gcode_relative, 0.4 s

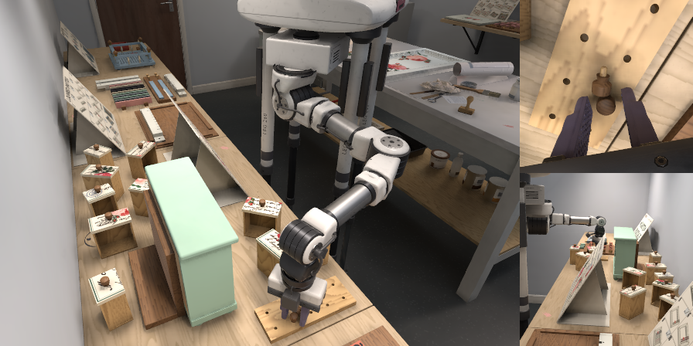R 753 245 30, 0 -1 -100, -5 100 -1, 31. Base. Camera 1205 406 718, -73 -40 -55, -48 88 0

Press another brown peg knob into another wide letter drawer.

G91 G1 X-0.9 Y-0.5 Z1.0 A0.0 B0.0 C0.0 S0.1
